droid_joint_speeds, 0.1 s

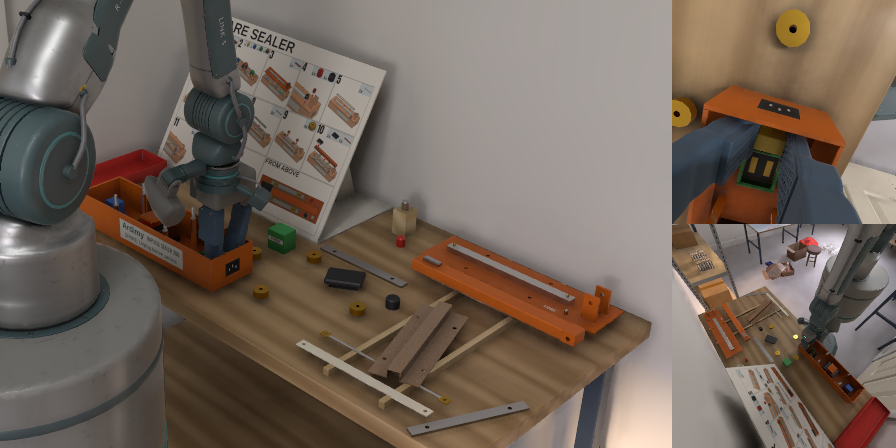R joints -25 44 125 15 10 -89, 412 190 38, 0 5 -100, -99 -14 -1, 20. Torso joints 255. Base. Camera -418 -1043 895, 58 67 -47, 77 -64 4

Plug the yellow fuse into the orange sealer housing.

[0.00, 0.02, -0.01, 0.02, -0.01, -0.02, 0.87, 0.000, 0.000, 0.000, 0.00]
